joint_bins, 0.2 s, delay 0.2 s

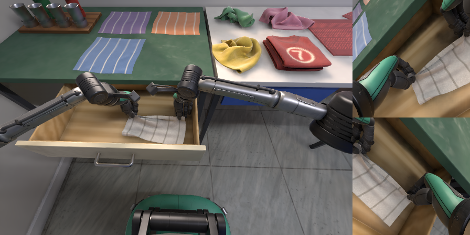R joints 81 26 -84 100 52 -79 67, 492 8 682, -34 0 -94, 93 14 -34, 0, tips 14 43 124, 19 51 126, 4 46 125, -13 47 122, -28 49 110. L joints 49 58 -50 117 46 -71 42, 493 197 683, -21 0 -98, -96 16 21, 0, tips 16 -43 123, 21 -56 125, 4 -56 125, -13 -50 121, -27 -53 109. Torso joints 134. Base. Camera 198 3 1151, 52 3 -85, 4 -100 -1

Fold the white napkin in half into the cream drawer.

134 130 128 136 134 123 132 0 128 128 128 128 128 128 128 128 128 128 128 128 128 128 128 130 131 131 133 136 121 128 0 128 128 128 128 128 128 128 128 128 128 128 128 128 128 128 128 128 128 128
